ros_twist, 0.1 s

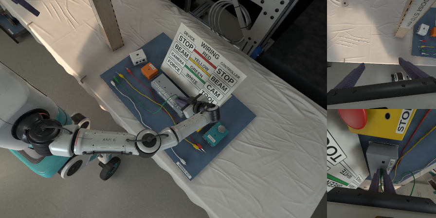R 522 -452 94, 19 69 -70, -97 26 -1, 13. L 408 337 365, 29 0 -96, 0 -100 0, 128. Base. Camera 153 -604 976, 30 20 -93, 56 -83 0

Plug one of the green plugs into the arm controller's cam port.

right_twist: {linear: {x: 0.000, y: 0.000, z: 0.000}, angular: {x: 0.00, y: 0.00, z: 0.00}}
right_gripper: {position: 0.026}
left_twist: {linear: {x: 0.000, y: 0.000, z: 0.000}, angular: {x: 0.00, y: 0.00, z: 0.00}}
left_gripper: {position: 0.128}
cmd_vel: {linear: {x: 0.000, y: 0.000}, angular: {z: 0.00}}
